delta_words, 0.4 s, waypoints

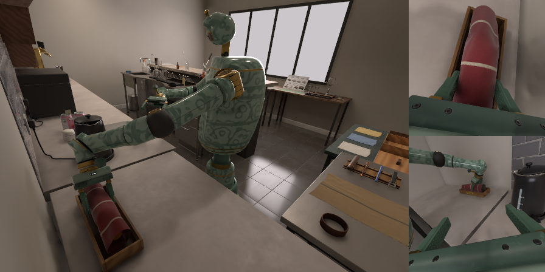R -286 333 1082, -10 21 -97, -100 -1 10, 110. L -318 494 481, 36 82 -45, -74 -5 -67, 65. Base. Camera 557, 2 41 91, 100 -6 0

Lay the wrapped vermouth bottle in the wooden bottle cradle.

R down 1 L right 3 down 5 away 2 tipaway 0 close 10 B500500500
